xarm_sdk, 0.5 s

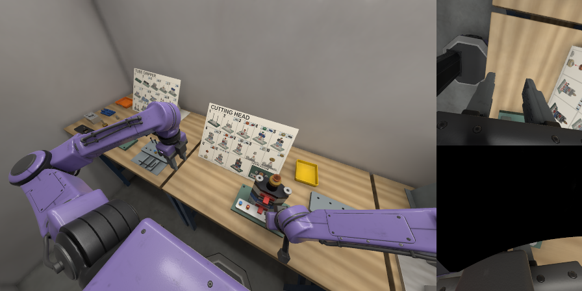R 366 -57 53, 28 14 -95, 42 -91 0, 14. L 336 334 201, 0 0 -100, 100 0 0, 42. Base. Camera 120 39 651, 59 33 -73, 49 -87 0
right.set_servo_cartesian([366.4, -57.0, 52.6, -179.7, -18.4, 24.9])
right.set_gripper_position(130)
left.set_servo_cartesian([335.8, 334.5, 200.7, -180.0, 0.0, 90.1])
left.set_gripper_position(378)
base.move(0.0, 0.0, 0.0)

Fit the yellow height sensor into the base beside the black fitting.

right.set_servo_cartesian([366.0, -57.7, 64.2, -179.8, -18.4, 24.9])
right.set_gripper_position(192)
left.set_servo_cartesian([335.4, 334.6, 200.3, -180.0, 0.0, 90.1])
base.move(0.1, 0.1, 0.0)
